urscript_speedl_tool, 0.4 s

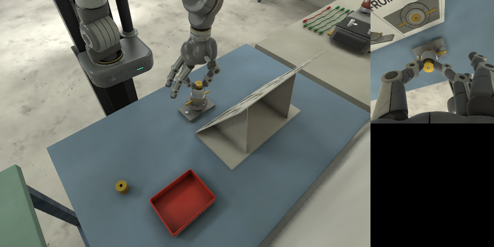R 45 483 546, 0 100 -2, -96 -1 -28, 22, tips 0 -33 176, 30 94 176, 0 12 177, -30 98 175. Camera 631, 0 80 60, 100 -1 0

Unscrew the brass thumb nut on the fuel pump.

speedl(in_tool([0.005, 0.000, 0.000, -0.01, -0.02, -0.41]), a=5)
rq_move(243)
set_thumb([0.000, 0.000, 0.000])
set_index([0.000, 0.000, 0.000])
set_middle([0.000, 0.000, 0.000])
set_ring([0.000, -0.009, 0.002])
